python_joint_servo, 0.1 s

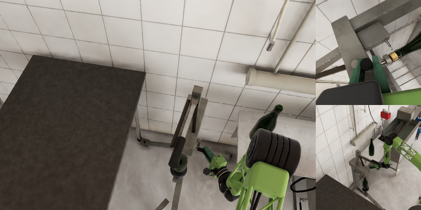R joints 13 72 112 132 81 -81, 921 -8 108, 79 58 -20, -27 4 -96, 19. Torso joints 865. Base. Camera 383 136 1342, 52 9 -85, 17 -99 0
arm.servo_j([0.218, 1.251, 1.956, 2.296, 1.414, -1.421])
arm.gripper.move(0.019)
torso.move(0.865)
base.move(0.000, 0.000, 0.000)

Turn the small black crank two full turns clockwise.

arm.servo_j([0.220, 1.230, 1.978, 2.296, 1.431, -1.431])
arm.gripper.move(0.013)
torso.move(0.866)
